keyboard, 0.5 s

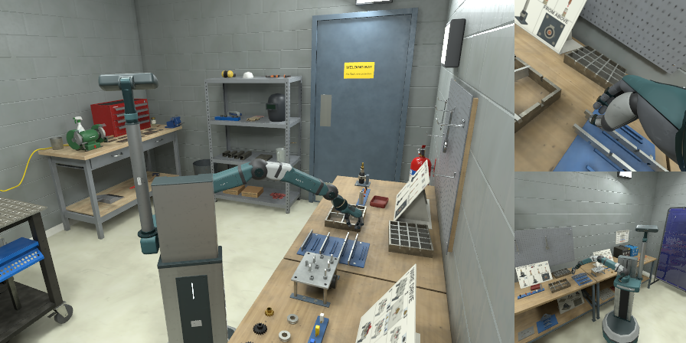R 451 809 1525, 8 96 26, 96 0 -28, 13, tips 15 33 124, 21 61 125, 4 61 125. Base. Camera 900, -1 32 95, 100 3 0

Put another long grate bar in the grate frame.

> a1 w1 x1 B 0 0 -10.4
